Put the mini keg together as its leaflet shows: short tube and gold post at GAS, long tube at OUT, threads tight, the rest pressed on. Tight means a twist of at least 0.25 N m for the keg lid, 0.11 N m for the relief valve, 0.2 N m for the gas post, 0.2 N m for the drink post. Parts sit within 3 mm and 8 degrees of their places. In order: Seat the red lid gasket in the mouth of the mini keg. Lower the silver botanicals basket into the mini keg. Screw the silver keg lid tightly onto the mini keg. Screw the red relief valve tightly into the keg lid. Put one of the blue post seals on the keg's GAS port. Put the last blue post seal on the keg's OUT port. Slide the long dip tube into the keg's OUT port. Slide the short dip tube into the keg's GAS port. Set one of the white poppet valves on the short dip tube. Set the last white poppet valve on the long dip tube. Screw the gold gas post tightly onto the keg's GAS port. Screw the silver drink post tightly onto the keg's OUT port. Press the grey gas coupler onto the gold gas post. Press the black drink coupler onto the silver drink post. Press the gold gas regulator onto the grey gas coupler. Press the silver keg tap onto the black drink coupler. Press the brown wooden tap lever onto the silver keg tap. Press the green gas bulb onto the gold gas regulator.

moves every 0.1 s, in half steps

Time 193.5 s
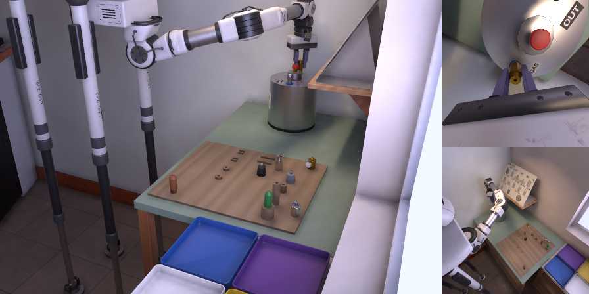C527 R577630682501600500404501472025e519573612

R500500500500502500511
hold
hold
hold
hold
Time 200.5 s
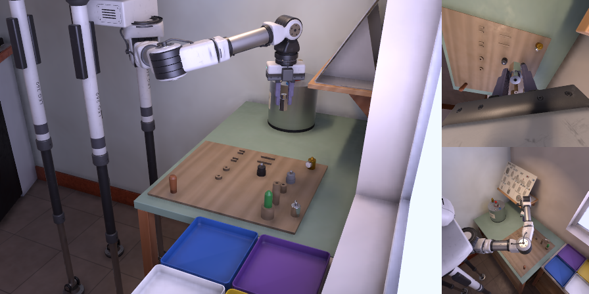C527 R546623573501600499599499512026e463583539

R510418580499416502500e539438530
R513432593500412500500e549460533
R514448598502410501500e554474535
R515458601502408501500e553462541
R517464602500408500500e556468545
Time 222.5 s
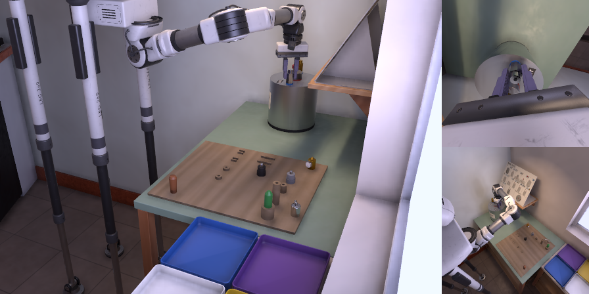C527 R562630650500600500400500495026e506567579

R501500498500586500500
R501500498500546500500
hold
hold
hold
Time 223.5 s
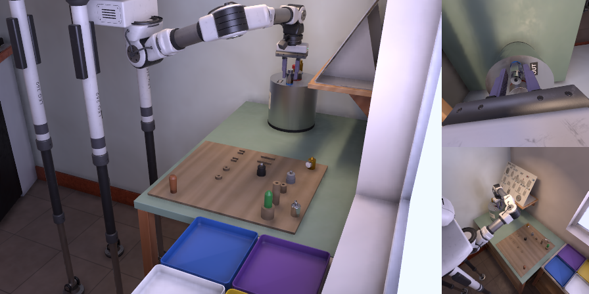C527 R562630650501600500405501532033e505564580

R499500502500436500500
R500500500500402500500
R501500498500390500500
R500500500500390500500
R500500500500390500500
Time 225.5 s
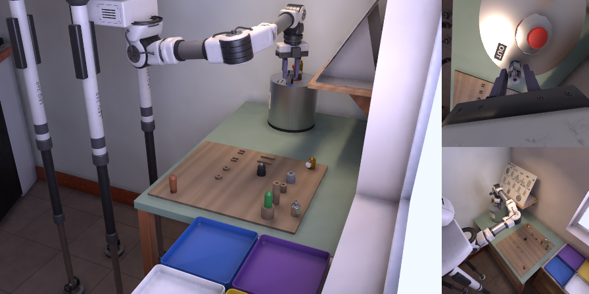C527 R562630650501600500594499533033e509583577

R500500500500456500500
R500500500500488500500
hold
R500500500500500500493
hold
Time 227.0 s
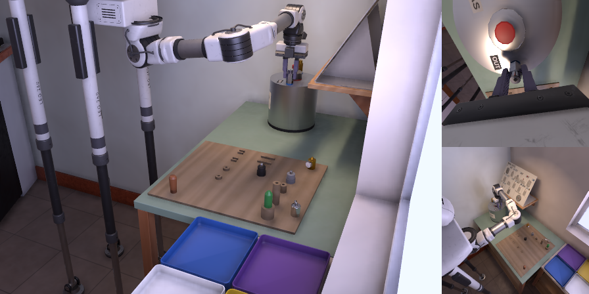C527 R562630650501600500589499454026e509581577

R503500499500616500500
R503500499500616500500
R503500499500616500500
R503500499500616500500
R503500499500616500500
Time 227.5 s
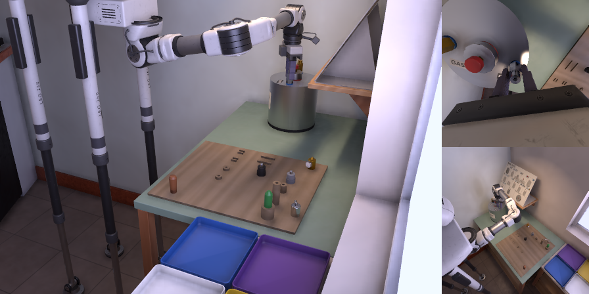C527 R562630650501600500507500400026e508576578

R503500499500616500500e496484503
R503500499500616500500
R501500498500616500500
R498500499500616500500
R499500502500616500500
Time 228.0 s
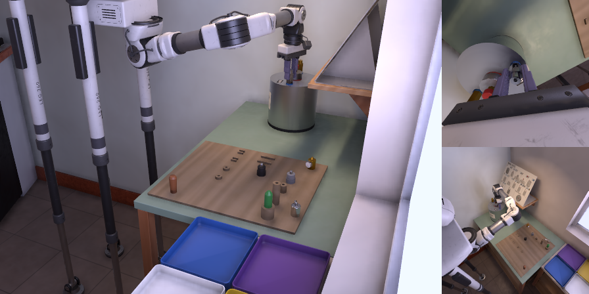C527 R562630650501600500419500442027e507571578

R499500502500594500500
R500500500500550500500
hold
hold
R502500501500528500500
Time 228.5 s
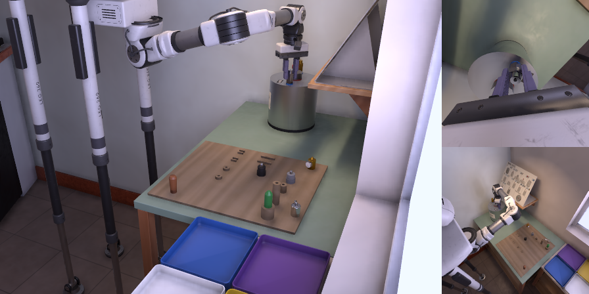C527 R562630650500600500404500472026e506568579

R502500501500550500500
R502500501501542498500
hold
R501500503502504501492
hold
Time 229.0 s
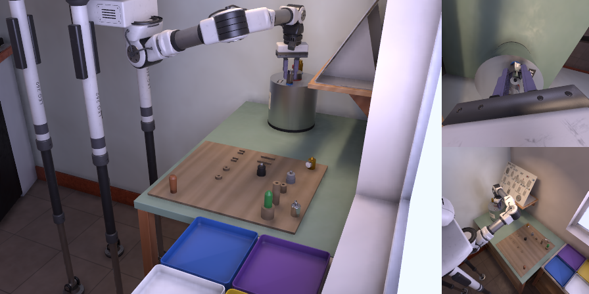C527 R562630650500600500400500494025e506567579

hold
hold
hold
R501500503500544500500e499496502
R501500503500580500500
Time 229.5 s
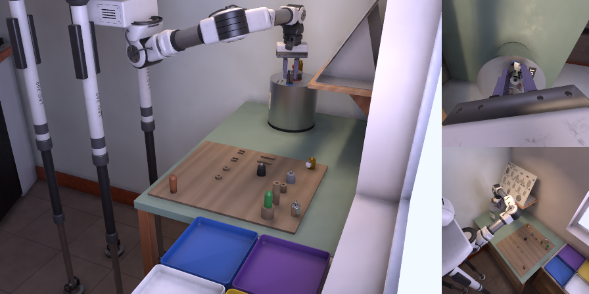C527 R562630650500600500401500512026e506566579

R502500501500568500500
R503500499501530498493
hold
hold
R501500498500502500500
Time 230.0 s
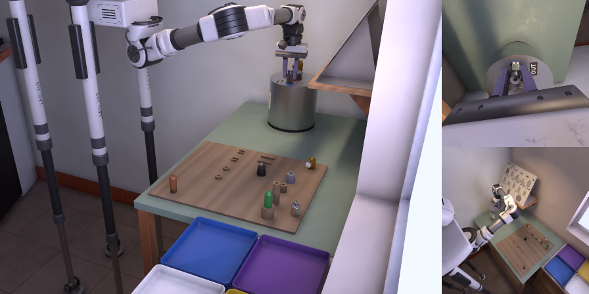C527 R562630650501600500405501532026e505565580

hold
hold
hold
R501500498500502500514
R501500498500502500510
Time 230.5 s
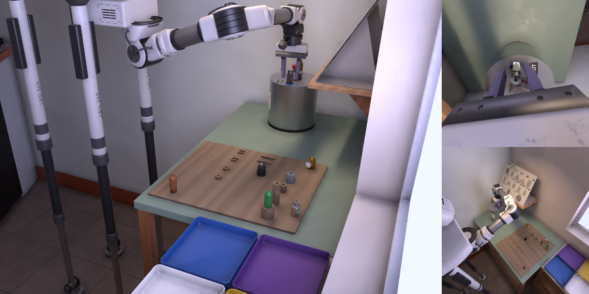C527 R562630650501600500406501533040e505565580

hold
hold
hold
hold
hold
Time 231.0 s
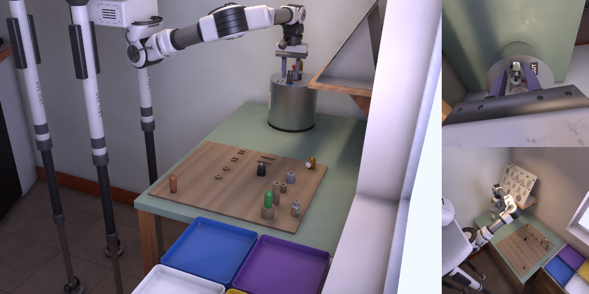C527 R562630650501600500406501534036e505565580

hold
R500464500
R498432495500500500512
R489436463e478490472
R480470428500498500500e468516438
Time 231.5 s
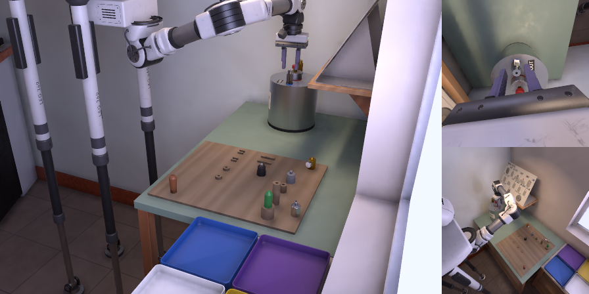C527 R561620645501600500406501533036e503561578

R469506405e453526417
R461524401
R454536407500498500500
R453542408
R455548409499498502500
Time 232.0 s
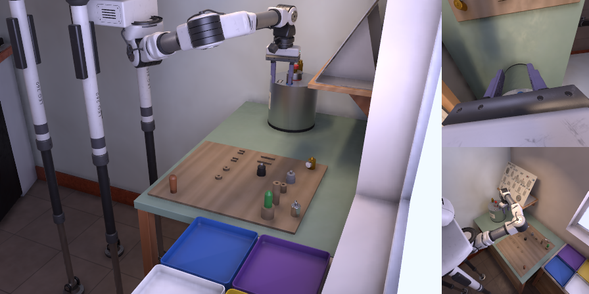C527 R550627621501600500405501532048e488566558

R460550409499498502500
R466550406
R473550405499498502500
R483550403e441534456
R490548402498498499500
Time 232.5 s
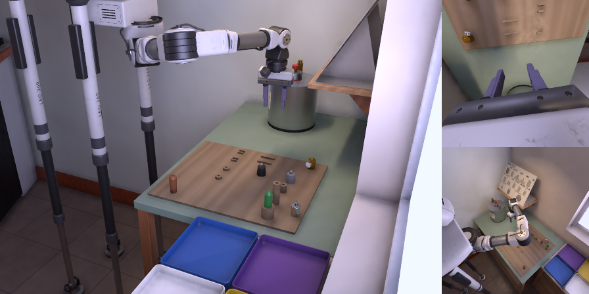C527 R542639599500600500405500530048e471573545

R500548400498498499500
R507548399500496500500
R515546401
R521546401
R526544401498498499500
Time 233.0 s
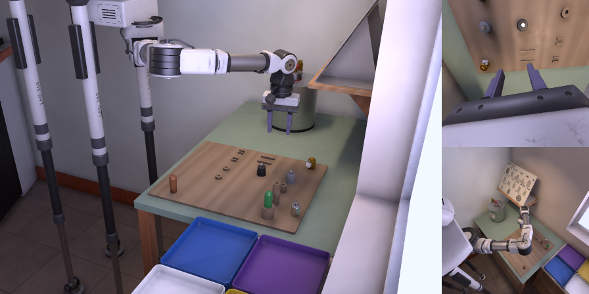C527 R544651574500600500404500528048e461581539

R529544403
R531546404
R532546411
R527542431
R519534451
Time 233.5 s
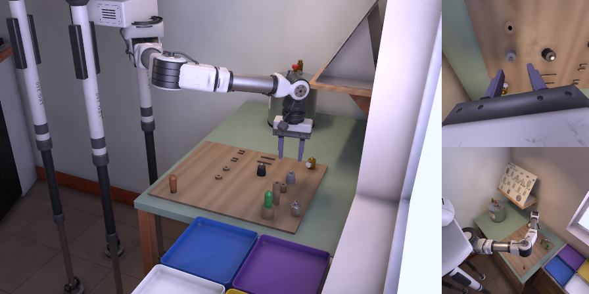C527 R552663549500600500404500527048e463589538

R510520476
R504506491
hold
hold
hold
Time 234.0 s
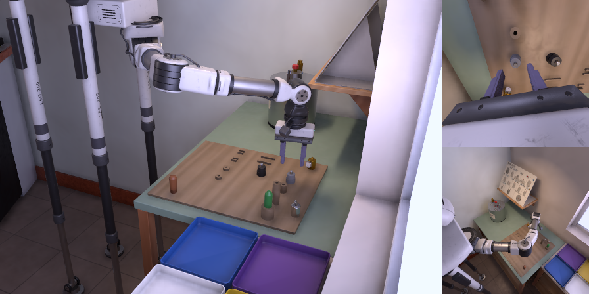C527 R553665547501600499404501527048e464591539

hold
R500520500
R498540499
R499552497
R501548498
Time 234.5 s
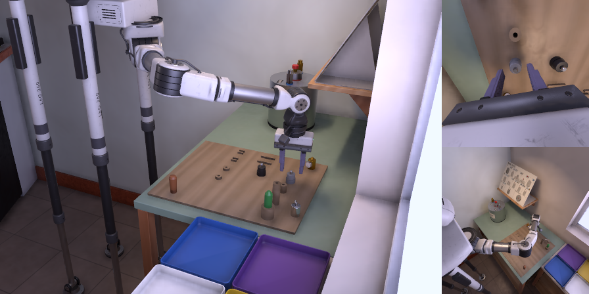C527 R553671547501600499404501527048e464594539

R500538500
R500528500
R500518500
R500512500
R500504500499500502500
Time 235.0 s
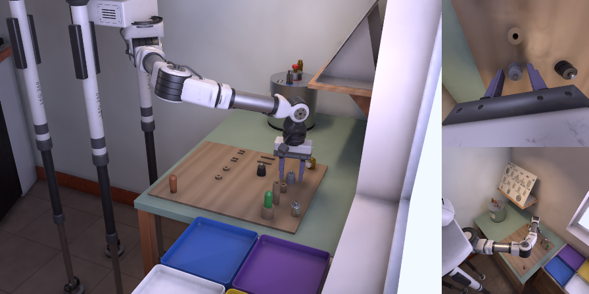C527 R553678547501600499404501527048e465598539

hold
hold
R498500499500500500468
hold
hold
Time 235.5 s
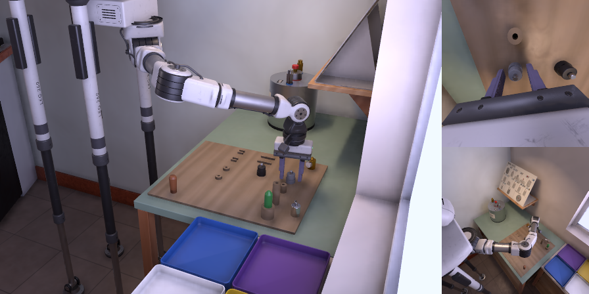C527 R552678547500600499404500527038e465598539

hold
hold
hold
hold
hold
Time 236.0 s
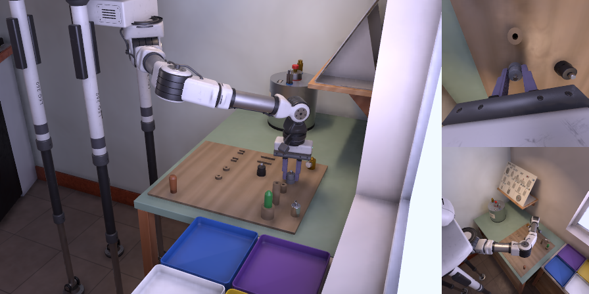C527 R552678547500600499404500527027e465598539

R498476508
R494452522500498500500
R484434546501492498500e483468494
R476430573502488501500e480464495
R471432588502482501500e487460498
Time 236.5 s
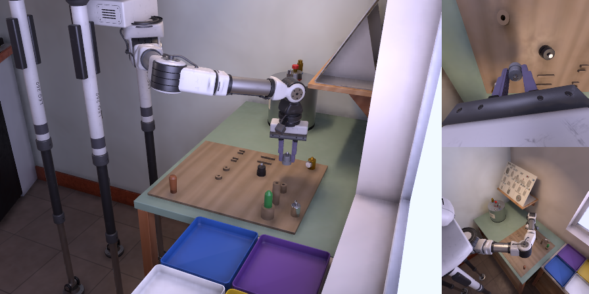C527 R549665558501600499402501521027e462591538

R470438594500480500500e495460502
R470440599500478500500e498464504
R471442601502478501500
R471444601501476503500
R472444600501474503500
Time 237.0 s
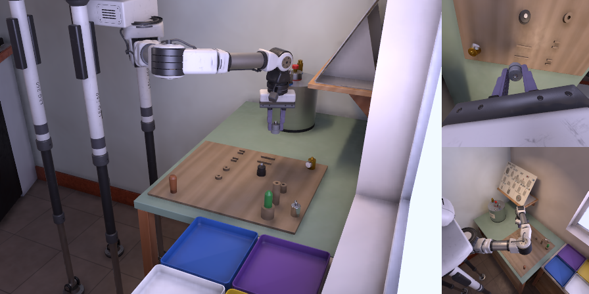C527 R542651581501600499400501504027e463582539

R473444600500474500500
R475444601502474501500
R477444602502472501500
R480444601502472501500
R484442601500472500500
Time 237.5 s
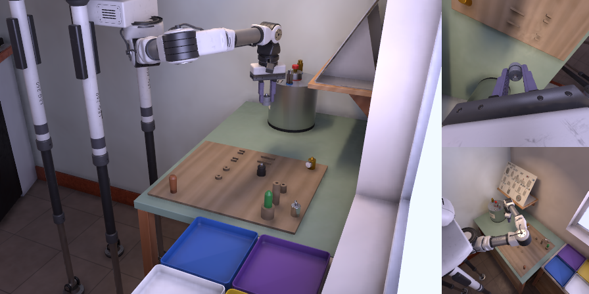C527 R536637607501600499402500480027e471573545

R492442603500472500500e559476542
R503442604502472501500
R515444603502472501500
R527448600500474500500
R540454600500474500500
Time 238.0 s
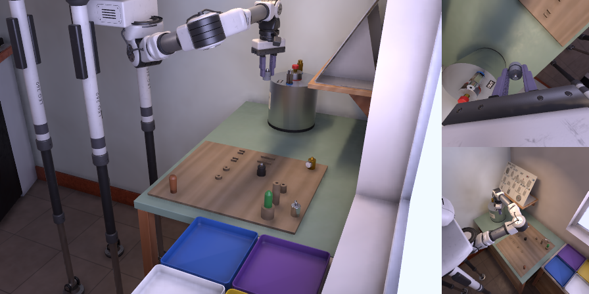C527 R540621635500600499411500454027e488566558

R553462597500474500500
R561468594500474500500
R564474591501476498500e567504591
R569476591501478498500
R572482590501478498500
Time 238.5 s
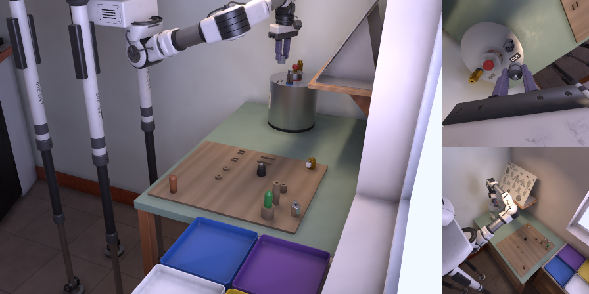C527 R556613659500600500423500436027e506565581

R574484590501480498500
R575490588501482498500
R574494585501486498500
R563502571
R547508550499498497500
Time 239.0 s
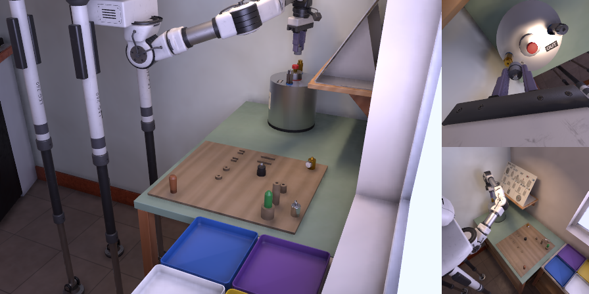C527 R573611679500600500432500427027e517567609

R528508525
hold
R503502499
hold
hold
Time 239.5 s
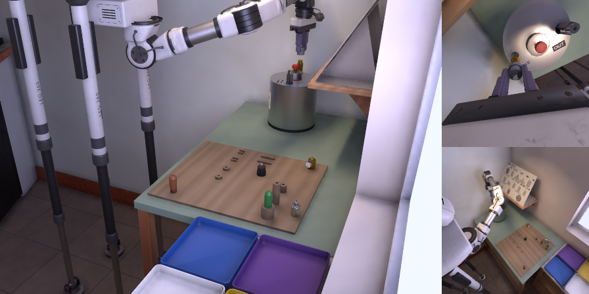C527 R577612682501600500432501427027e518568614

hold
R500512500
R500524500
R500530500
R500528500
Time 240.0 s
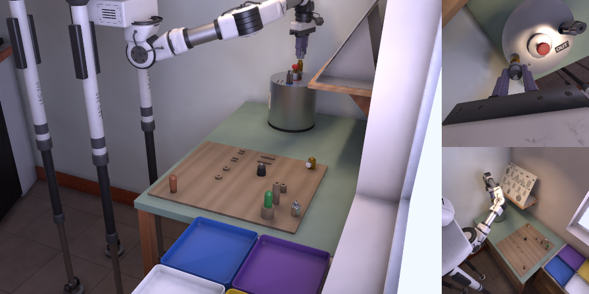C527 R577617682501600500432501427027e519570613

R500522500
R500516500
R502510501
R503510499
hold
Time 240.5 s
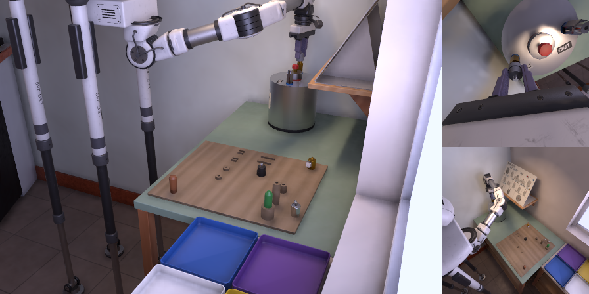C527 R576619682501600500432501427027e519571613

hold
R501502498
R501490498
hold
R503498499
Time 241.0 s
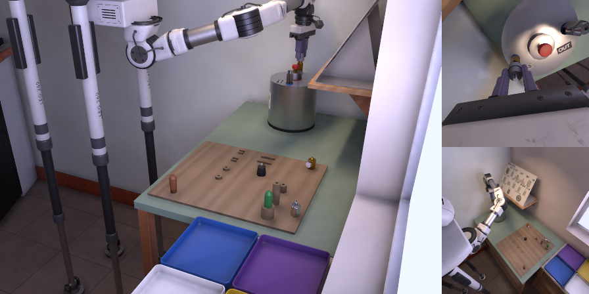C527 R577619682501600500432501427027e519571613

R501504498
R500506500
R500506500
hold
hold
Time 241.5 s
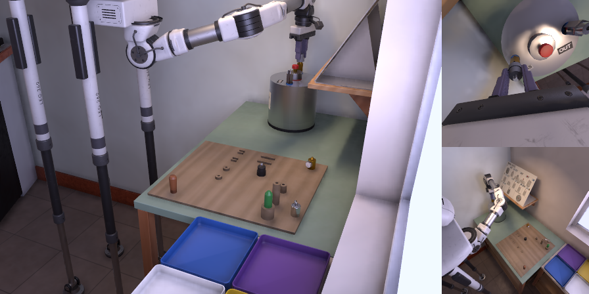C527 R577620682501600500431501427027e519572613

hold
R501508498
R501516498
R500518500
R500514500
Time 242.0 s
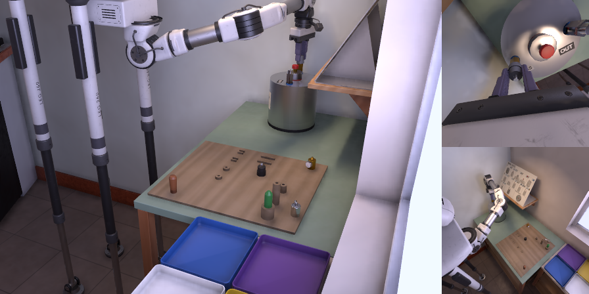C527 R577621682501600500431501427027e519573612

R500516500
hold
R500516500
hold
hold
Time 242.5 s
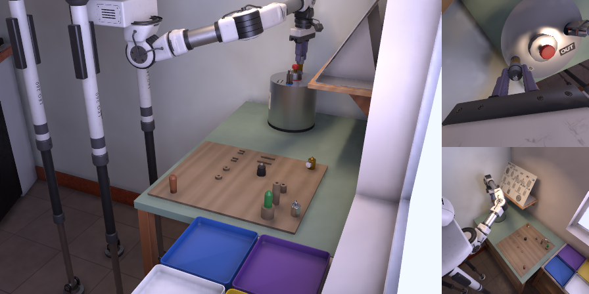C527 R577622682501600500431501427027e519573612

R500508500
R500502500
R500500500
R500498500
hold
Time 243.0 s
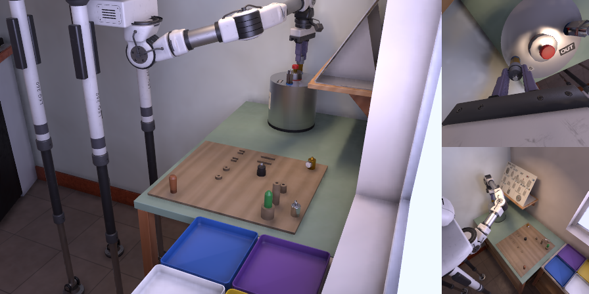C527 R577622682501600500431501427027e519573612

hold
hold
R500500500499500502515
R500502500499500502513
hold
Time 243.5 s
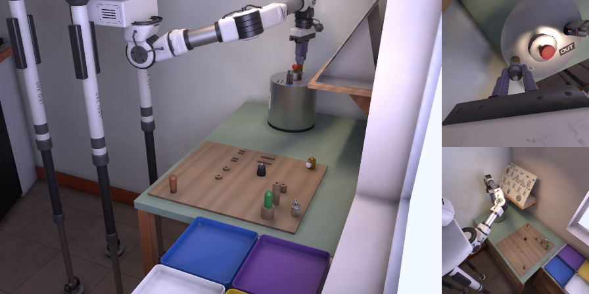C527 R577622682501600500431501427027e519573612

hold
hold
hold
hold
hold
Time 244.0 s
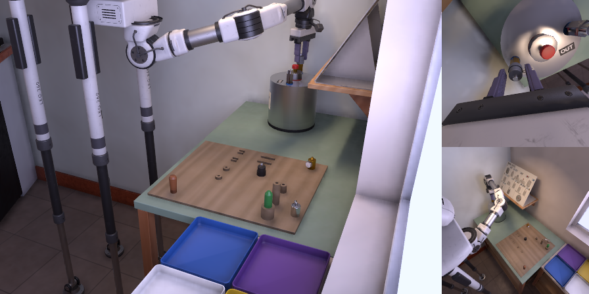C527 R577622682500600500431500427040e519573613

R500466500
R496436494500500500508
R486430464
R477450429
R470472401
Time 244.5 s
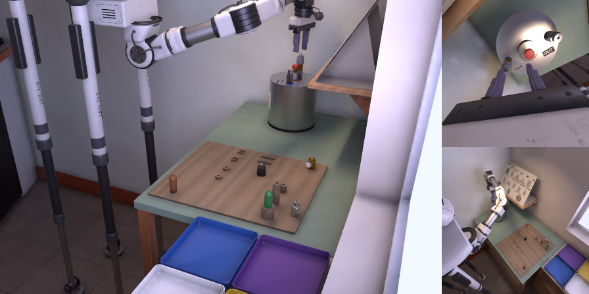C527 R574609672501600500431500427048e516567607

R467488395
R464504396e464504391
R464516396
R464526396
R463532398500500500500
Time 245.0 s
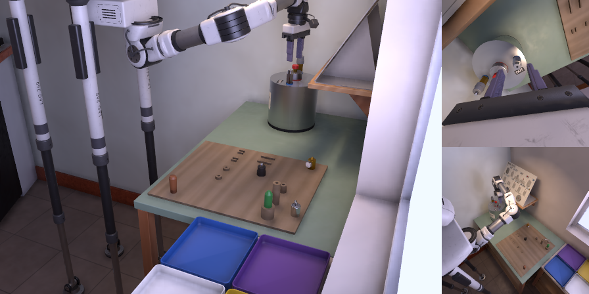C527 R564612646501600500431500427048e506566580

R463538402
R465542403
R465546403
R465548403
R464548405
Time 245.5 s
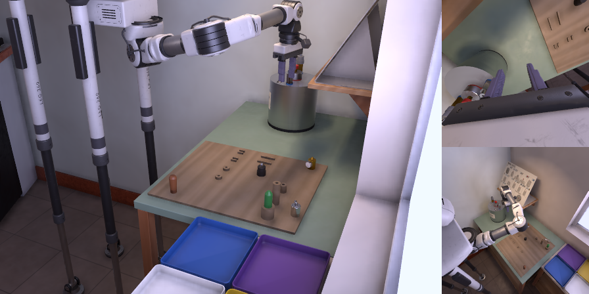C527 R554624621501600500431501427048e491571559

R466548406
R466546406e435532442
R465546403
R465546403
R465546403
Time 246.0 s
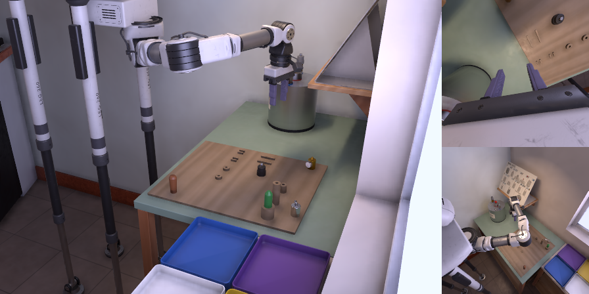C527 R545636596501600500431500427048e473579544

R467546404
R467546404
R467548404
R466550406500498500500
R469556409
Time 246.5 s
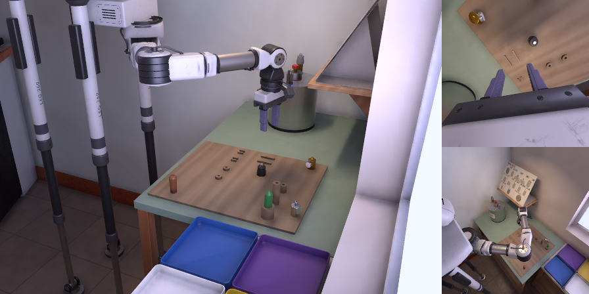C527 R535648572501600500432500427048e454586536

R470562414e442542483
R476568430e459544489
R481568448e472538493
R490554471e486522497
R495534487
